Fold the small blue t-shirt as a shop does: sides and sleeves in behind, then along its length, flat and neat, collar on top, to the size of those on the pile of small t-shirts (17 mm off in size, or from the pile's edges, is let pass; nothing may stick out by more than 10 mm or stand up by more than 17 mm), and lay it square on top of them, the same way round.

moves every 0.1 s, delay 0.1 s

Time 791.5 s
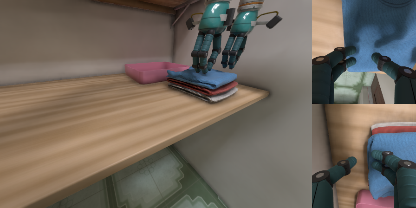C528 R574513356504600508423509437026t500478645i512521647m488522647e610459287 L542514337504600504577494563027t500522646i512478647m488478647e479439295 E502528

R491496508501500501500 L492497510
R491498509 L492499511
R492501509 L492501510
R492503509501500500500 L492503510
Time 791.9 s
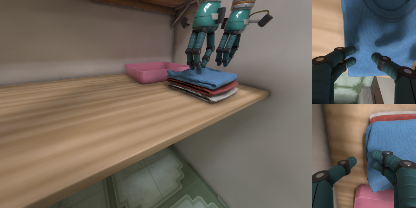C528 R569512360503600509423508437026t500478645i512521647m488522647e604459290 L538513342504600504577494563027t500522646i512478647m488478647e477441296 E502528

R492505508 L493505510
R494506507501500501500 L495506507
R496507506 L496506505
R498507503 L498506503
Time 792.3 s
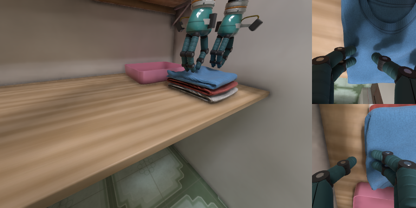C528 R567514363503599510422508437026t500478645i512521647m488522647e602460292 L536515345504600504577494563027t500522646i512478647m488478647e477443296 E502528

R499506501 L499506501
R500505501 L500505500
R499505501 L500505501
R499505501 L500505501
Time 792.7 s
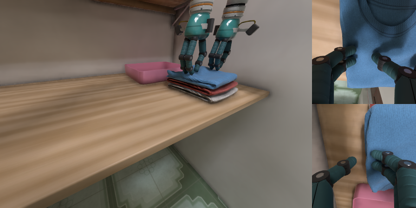C528 R566517364502599510422508437026t500478645i512521647m488522647e601461292 L535517346504600504577494563027t500522646i512478647m488478647e476444297 E502528

R500505501 L500505500
R501505500 L500504499
R502504499 L500504499
R502503500 L500504500
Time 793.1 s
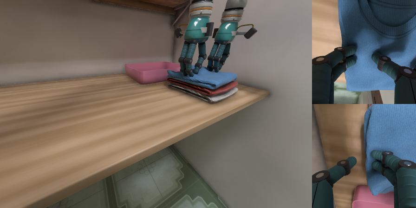C528 R566519364502599510422508437026t500478645i512521647m488522647e601463292 L535519346504600504577494563027t500522646i512478647m488478647e477445297 E502528

R501503501 L500503500
L500502500
hold
hold
hold
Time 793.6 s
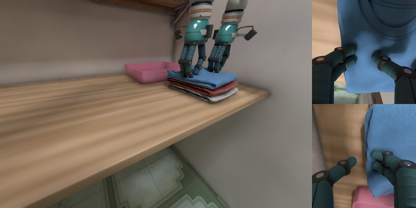C528 R567520364502599510422508437026t500478645i512521647m488522647e601463292 L535520346504600504577494563027t500522646i512478647m488479647e477446297 E502528

R500499499 L500498500
R500497499 L499496500
R500495499 L500494500
R500494500 L500494499
R500494500 L500494499
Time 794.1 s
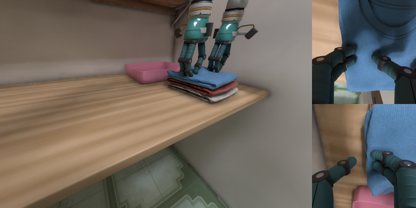C528 R567519364502599510422508437026t500478645i512521647m488522647e601463292 L535519346504600504577494563027t500522646i512478647m488479647e476445297 E502528

R500494500 L500495500
R499494500 L500494501
R499494500 L500494501
R499494500 L499494501
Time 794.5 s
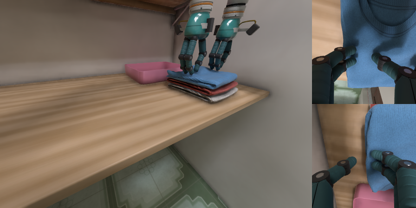C528 R567516364502599510422508437026t500478645i512521647m488522647e601461292 L535516346504600504577494563027t500522646i512478647m488479647e476444297 E502528

R498494501501500501500 L499494502
R497494504 L497494505
R495494506501500501500 L494494507
R493495508501500501500 L492496509
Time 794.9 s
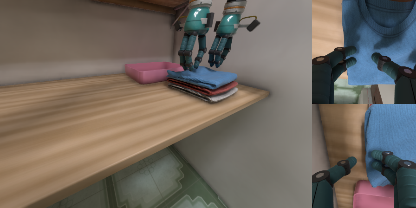C528 R566513365502599511422508438026t500478645i512521647m488522647e600460292 L535514347504600504578494563027t500522646i512478647m488479647e476443297 E502528

R493496509502500501500 L492497509
R493499509 L493499509
R493502509 L493500509
R492504509501500500500 L493503509
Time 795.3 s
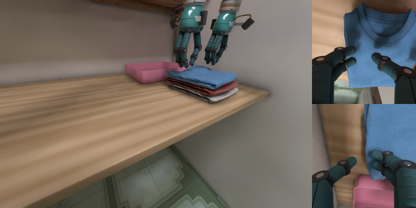C528 R563512368500599513422508438026t500478645i512521647m488522647e597460294 L531512351504600504577494563027t500522646i512478647m488479647e475444297 E502528

R492505508 L493505509
R494506506501500501500 L494507507
R496506504 L496507504
R498506503 L498506503
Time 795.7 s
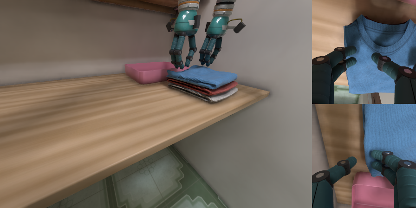C528 R559514372499599514422509438026t500478645i512521647m488522647e592461296 L528514354504600504577494563027t500522646i512478647m488479647e475447298 E502528

R498505502 L499505502
R499506500e500499500 L500506500
R500506500 L500506500
R500505500 L501506500
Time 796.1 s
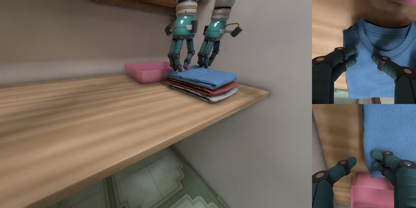C528 R559517373499599514422508438026t500478645i512521647m488522647e591462296 L528517355504600504577494563027t500522646i512478647m488479647e475449299 E502528

R500506500 L500506500
R500506500 L499506500
R500505500 L499505500
R500505500 L500504500
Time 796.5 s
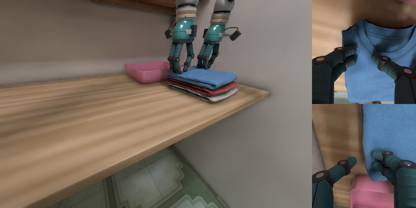C528 R559519373499599514422508438026t500478645i512521647m488521647e591463296 L527520355504600504577494563027t500522646i512478647m488479647e475450299 E502528

R500504500i500501500 L500503500
L500502500
hold
hold
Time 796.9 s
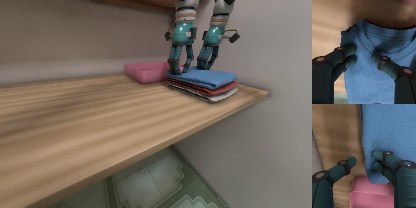C528 R559520373499599514422508438027t500478645i512521647m488521647e591464297 L527521355504600504577494563027t500522646i512478647m488479647e475450299 E502528

hold
L500501501
R501499500 L500500501
R501497500 L501498500
R500494500 L501495500i500501499
R500493500 L501493500
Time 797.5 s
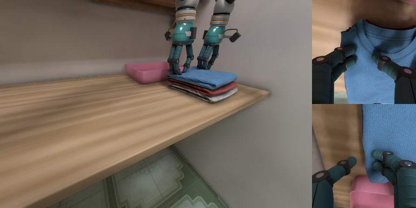C528 R559519373499599514422508438027t500478645i512521647m488521647e592464296 L528520355504600504577494563027t500522646i512478647m488479647e475450299 E502528

R500493500 L500492500
R500493500 L500492500
R500492500 L500493500
R500492500 L500494501i500499501
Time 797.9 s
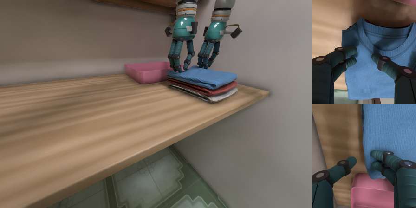C528 R559516372499599514422508438027t500478645i512521647m488521647e592462296 L528517355504600504577494563026t500522646i512480646m488479647e475449299 E502528

R499493501 L500494501
R499494502501500500500 L500494500
R498494504501500501500 L498494501
R497493507501500501500 L496494503
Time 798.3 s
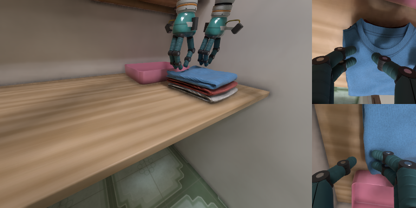C528 R559513373499599515422509438027t500478645i512521647m488521647e591461297 L528514356504600504577494563027t500522646i512478647m488479647e475448298 E502528

R494494510501500501500 L495495504
R493497511502500501500 L495497504
R493501510502500501500 L496500504
R494503509502500501500 L496503504
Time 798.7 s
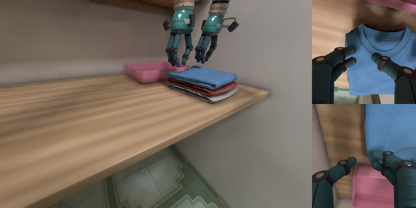C528 R556511377497598517422509438027t500478645i512521647m488521647e587460298 L526512357504600504577494563027t500522646i512478647m488479647e475447298 E502528

R494504508502500501500 L496505503
R495505506502500501500 L495506503
R496506504501500501500 L497506502
R498506503 L498506501
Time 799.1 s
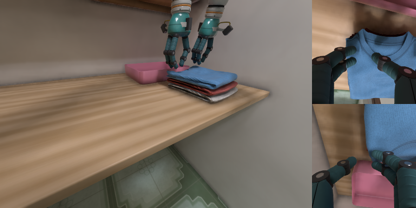C528 R554513380496598520422509438027t500478645i512521647m488521647e583461299 L524515358504600504577494563027t500522646i512478647m488479647e474449299 E502528

R500506502 L500507500
R500507501 L500507500
R499507500 L501506500
R499506500 L500505500
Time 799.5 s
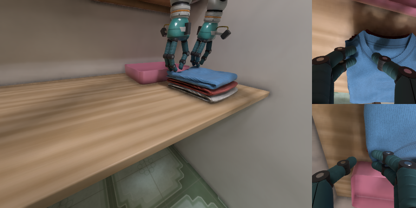C528 R553516381495598520422509438027t500478645i512521647m488521647e582463299 L524518359504600504577494563027t500522646i512478647m488479647e474450299 E502528

R499506500 L500506500
R500507500 L500506500
R500506500 L501506500
R500505501 L501505500
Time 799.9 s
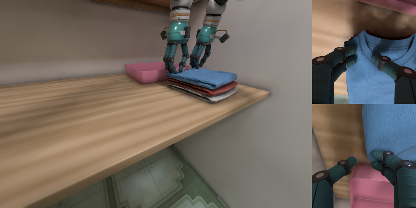C528 R553519381495598520422509438027t500478645i512521647m488521647e582464299 L524520359504600504577494563027t500522646i512478647m488479647e474451299 E502528

R500503501 L500503500
hold
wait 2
R501499500 L500499500
R500497500 L500497500
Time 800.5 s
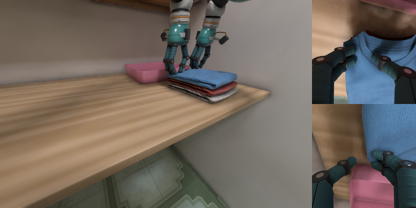C528 R553520381495598520422509438027t500478645i512521647m488521647e582465300 L524521359504600504577494563027t500522646i512478647m488479647e474452299 E502528

R500495500 L500495500
R501494500 L500494500
R501494500 L500494501
R500493500 L500493501
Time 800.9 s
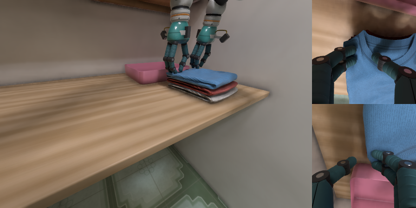C528 R553518381495598520422509438027t500478645i512521647m488521647e582464299 L524519358504600504577494563027t500522646i512478647m488479647e474451299 E502528

R500492500 L500493500
R500491500 L500492500
R500490500 L501491499
R500490500 L501490499
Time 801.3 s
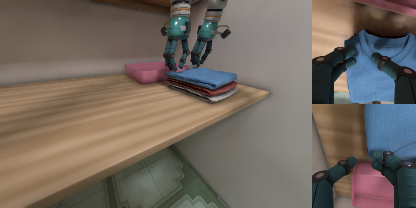C528 R553515381495598520422509438027t500478645i512521647m488521647e582462299 L524516359504600504577494563027t500522646i512478647m488479647e474450299 E502528

hold
hold
hold
R499500500 L500500500
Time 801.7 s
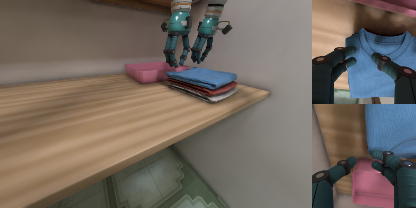C528 R553512381495598520422509438027t500478645i512521647m488521647e582461300 L524513359504600504577494563027t500522646i512478647m488479647e474449299 E502528

hold
hold
R499500500
hold
hold
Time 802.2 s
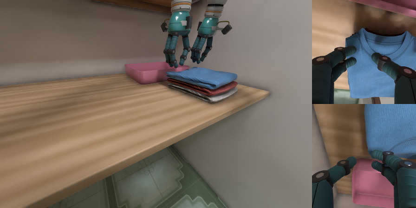C528 R553512381495598520422509438027t500478645i512521647m488521647e581461300 L524513358504600504577494563027t500522646i512478647m488479647e474449299 E502528

hold
R503495496499500500500t500491500i500508500m500508500 L499495499501500499500t500508500i500492500m500492500
R505490492498500500500t500483500i500517500m500517500 L499490497502499498500t500516500i500484500m500484500
R508486488498500500500t500476500i500524500m500524500e515489495 L498485494502499498500t500524500i500476500m500476500e485476500
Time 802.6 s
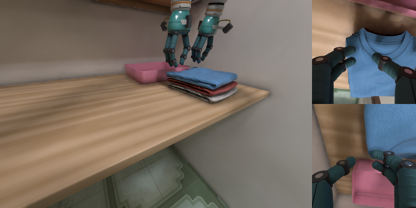C528 R554511380495598519422508438034t500474645i512525647m488525647e582461299 L524512358505600505577493563034t500526646i512475647m488475647e473447299 E502528

R510485485498500500500t500473500i500527500m500527500 L497484491501499498500t500527500i500473500m500473500
R512484484498500500500t500475500i500528499m500528499 L497484490501499497500t500526500i500472500m500472500
R513485483498500500500t500472499i500528499m500529499 L497486489501499497500t500529499i500472499m500472499
R513487483498500500500t500481501i500521500 L496487490502499498500t500522500i500481500m500481500
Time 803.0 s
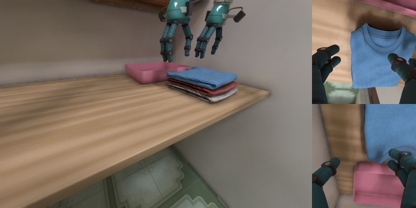C528 R558504374496599516422507438096t500443646i512556647m488556647e590457297 L523505354509599508576488564096t500557646i512444648m488444648e466437299 E502528

R512489483497499500500t500488500m500513499 L497487491502499498500t500514499i500488499m500488500
R512490484i500505500 L497489491i500494499m500494499
R511489485498500500500t500495499m500502500 L496490492
R510490486t500497499 L497489493500500499500
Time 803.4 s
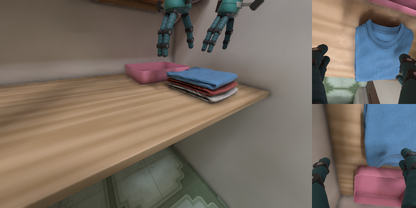C528 R564499366496599514422505437126t500428646i512573647m488574646e598454293 L521500350511599510575485565126t500574646i512428647m488428647e459430297 E502528

R508491487498500499500 L498489493m500499500
R508491486 L497490493
R507491485 L497491493501500500500
R508492485498500500500 L497492494501500499500
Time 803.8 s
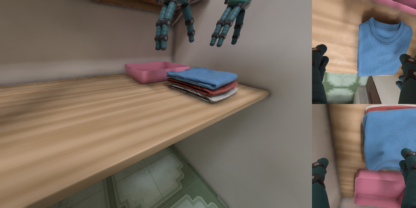C528 R567495360497599512422505437126t500425645i512573647m488574646e604452290 L520496347512599510575484565126t500575645i512427647m488426646e456426296 E502528

R508493487 L497493494
R507493489 L497493495
R507494488499500499500 L497494495
R507495489 L498495495500500500500
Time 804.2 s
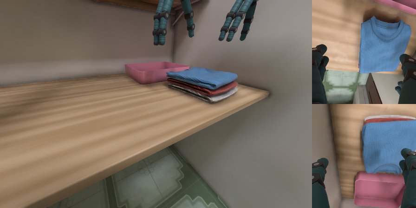C528 R571492354497599510422504437126t500425645i512573647m488574646e610451285 L519492345513599511575483564126t500575645i512427647m488426647e452422294 E502528

R506496492499500500500 L499495497
R504498496
L500499499
R500500500
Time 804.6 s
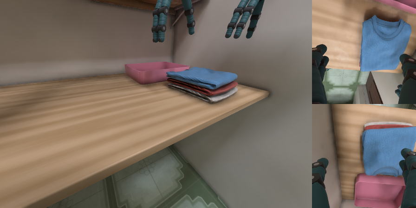C528 R573491352497600509422503437126t500425645i512573647m488574646e612450284 L518491344513599511575483564126t500575645i512427647m488426647e451421294 E502528

hold
R499500500t500505500i500496500m500495500
R496502501t500513500i500489500m500487500 L499500500501500499500
R493504503i500489500 L498500499
R491506504499500500500t500510500i500490500m500489500 L497500498
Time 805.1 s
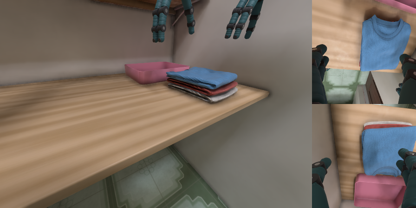C528 R572491352497600509422503437115t500433646i512566647m488565647e611450284 L518491344514598512574482564126t500575645i512427647m488426647e451421294 E502528

R491506504t500507500i500490500m500489500 L497500497500500499500
R490507504t500506500i500490499m500488500 L496499497501500499500
R490507504t500505500i500490500m500488500e494500504 L496499497501500499500
R490508504499500501500t500506500i500489500m500488500 L496500497501500499500
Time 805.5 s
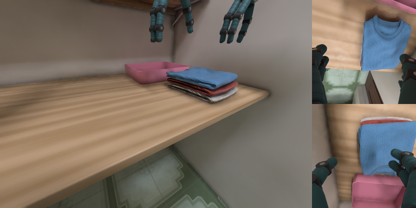C528 R567494354497600508422503437091t500443646i512552647m488550647e608452287 L516490342515598513574480564126t500575645i512427647m488426647e447419293 E502528

R489508505t500507500i500488500m500488500 L496501497501500499500
R489510505t500508500i500489500m500488500 L495501498501500499500
R488509506t500509500i500489500m500488500 L495499497501500498500
R488510505499500500500t500509500i500488500m500488500 L496499496
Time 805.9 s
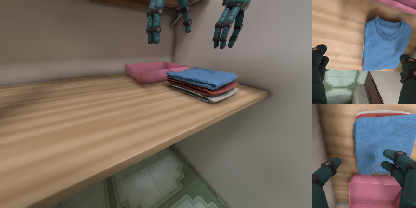C528 R563498356496600507422502437072t500451646i512541647m488538647e605453289 L515491341516598515574478564126t500575645i512427647m488426647e445418292 E502528

R488510503t500509500i500488500m500488500 L496499497501500499500
R490511503t500509500i500488500m500488500 L496500497501500499500
R490512503500500501500t500511500i500488500m500488500 L496499498501500498500
R491512503499500501500t500512500i500487500m500493500 L496500497501500498500
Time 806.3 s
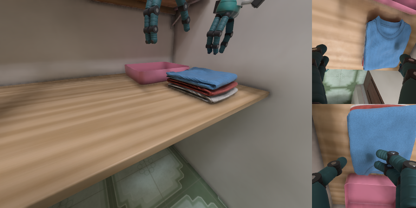C528 R558502357496600506422501437048t500461646i512528647m488525647e601455292 L513491340519597516573475563126t500575645i512427647m488426647e441417291 E502528

R491511502t500512500i500494500m500494500 L497500497501500499500
R491510501t500513500i500494500m500496500 L497500497501500499500
R492511500500499499500t500513500 L496500498501500499500
R492511501t500504499i500494499m500495499 L496501498501500499500
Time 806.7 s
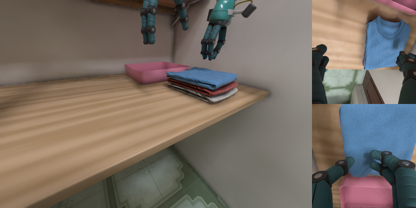C528 R554507358496600505422500437025t500476646i512518647m488517647e598458293 L512491338521596518573473563126t500575645i512427647m488426647e438416291 E502528

R492512502499500500500t500503500i500498500m500499500 L497500498502500498500
R494511502t500503500 L498499498
R495511501t500503500i500501500 L498499499501500499500
R498510501500500499500 L499500499501500499500
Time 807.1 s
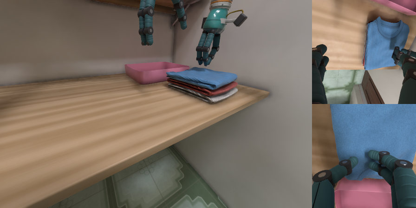C528 R551513359496600504422499437016t500482646i512516647m488515647e595461295 L510490338523595520572470562126t500575645i512427647m488426647e435415289 E502528

R499508500 L499500498
R499504500
R500502500
hold
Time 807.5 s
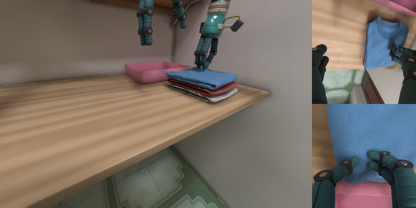C528 R550515359497600504423500437016t500483645i512516647m488516647e595462295 L510490337523595521572469562126t500575645i512427647m488426647e434414289 E502528

hold
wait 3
R501500500
hold
hold
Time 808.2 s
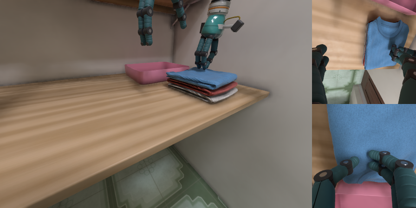C528 R551515359497600504423500437016t500483645i512516647m488516647e595462295 L510490337523595521572469562126t500575645i512427647m488426647e434415289 E502528

hold
R500503500 L499500500500500499500e500497498
R501505500 L498499499e499497497
R500507500e501500499 L498499499
R500506500
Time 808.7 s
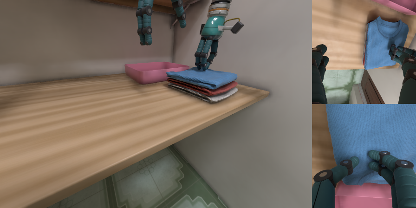C528 R551517359497600504423500437016t500483645i512516647m488516647e595463295 L510490337524595520572468562126t500575645i512427647m488426647e434413288 E502528

R499504500 L499499499501500500500
R499507499
R499504500
R499503500 L500500500500500499500
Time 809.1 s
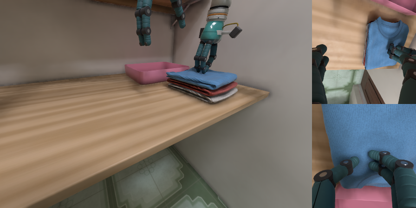C528 R551519359497600504423500437016t500483645i512516647m488516647e595463295 L509490337524595521572468562126t500575645i512427647m488426647e434413288 E502528

R500503500
R500504500
hold
hold
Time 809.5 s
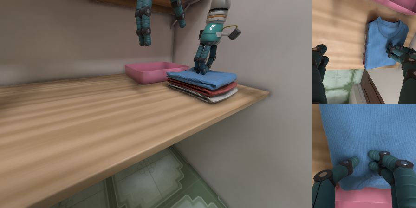C528 R550520359497600504423500437016t500483645i512516647m488515647e595464295 L509490337525594521571467562126t500575645i512427647m488426647e433413288 E502528

Rm500501500
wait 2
R500501500
R500501500500500501500
R500502500
R500503501499500501500
R500503501
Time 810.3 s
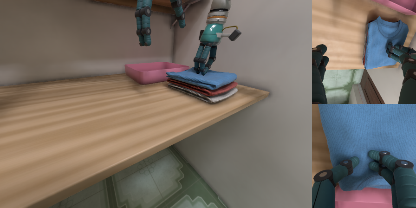C528 R550521359496600504423499437016t500483645i512516646m488516646e595464295 L509490337525595521571467562126t500575645i512427647m488426647e433413288 E502528

R500503500m500501500
hold
hold
R500499500
R500496500
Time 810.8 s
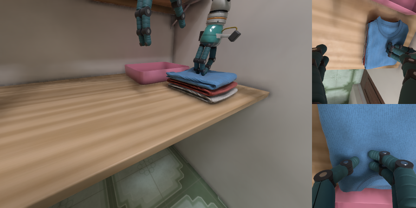C528 R550521359496600503423498437016t500483645i512516646m488516646e595464295 L509490337525595521571467562126t500575645i512427647m488426647e433413288 E502528

R500494499t500501501m500501501
R500493499
R500492500
R500492500t500500499m500499500
